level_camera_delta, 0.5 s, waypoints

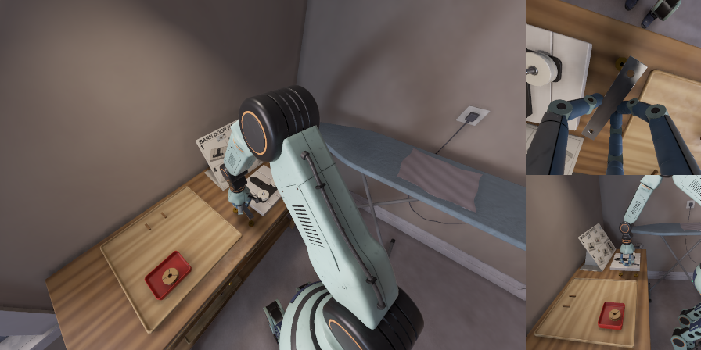R -95 695 411, 2 100 0, -82 2 -58, 16, tips 0 -25 147, 7 9 142, -7 9 142. Base. Camera 790, 0 75 66, 100 0 0

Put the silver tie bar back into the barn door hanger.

R526485532500537496485t500517493i493490494m507492495 B500500500
